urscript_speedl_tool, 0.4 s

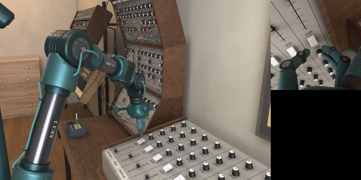R 25 461 1028, 13 97 19, 1 -19 98, 28, tips 0 -24 144, 35 102 129, 12 22 146, -12 22 146, -35 102 129. Camera 708, 0 26 97, 100 0 0

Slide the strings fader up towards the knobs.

speedl(in_tool([0.178, -0.076, 0.000, 0.01, 0.02, -0.63]), a=5)
rq_move(196)
set_thumb([0.000, 0.000, 0.000])
set_index([0.000, 0.000, 0.000])
set_middle([0.000, 0.000, 0.000])
set_ring([0.000, 0.000, 0.000])
set_little([0.000, 0.000, 0.000])
